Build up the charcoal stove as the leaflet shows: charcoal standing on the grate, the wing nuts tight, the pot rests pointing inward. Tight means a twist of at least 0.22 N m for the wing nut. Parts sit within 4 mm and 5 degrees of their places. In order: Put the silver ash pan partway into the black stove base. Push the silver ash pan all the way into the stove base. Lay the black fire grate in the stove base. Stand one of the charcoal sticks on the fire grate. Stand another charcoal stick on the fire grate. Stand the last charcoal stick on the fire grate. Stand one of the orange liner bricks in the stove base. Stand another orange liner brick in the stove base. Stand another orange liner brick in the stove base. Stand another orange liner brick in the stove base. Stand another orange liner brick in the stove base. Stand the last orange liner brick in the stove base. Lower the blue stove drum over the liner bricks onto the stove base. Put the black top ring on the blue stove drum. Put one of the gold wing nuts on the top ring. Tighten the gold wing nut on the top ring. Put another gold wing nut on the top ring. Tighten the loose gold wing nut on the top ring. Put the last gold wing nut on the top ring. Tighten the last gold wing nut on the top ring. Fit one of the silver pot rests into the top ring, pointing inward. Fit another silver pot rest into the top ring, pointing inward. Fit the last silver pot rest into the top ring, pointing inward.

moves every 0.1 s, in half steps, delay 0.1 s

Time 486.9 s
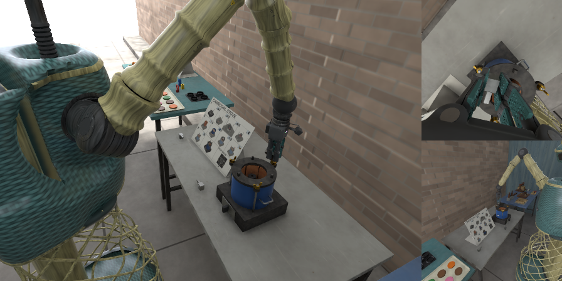C532 R570648468501600501447501415022e522489425

R487516438498498502500
R495516460
R498516478
R498510490
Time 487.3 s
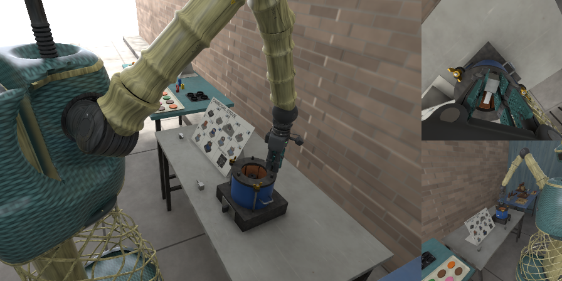C532 R568651456500600500448500415022e522488418

R498502498
R498498500
hold
hold
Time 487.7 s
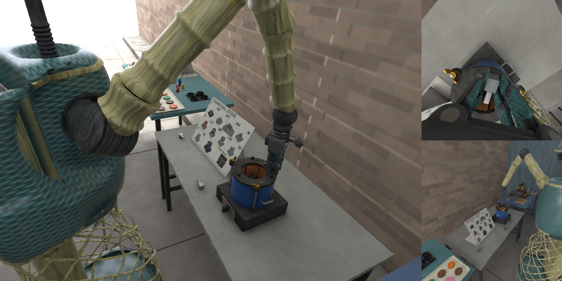C532 R568652455500600500448500415022e523489418

hold
R500508502
R500516500
R500522500
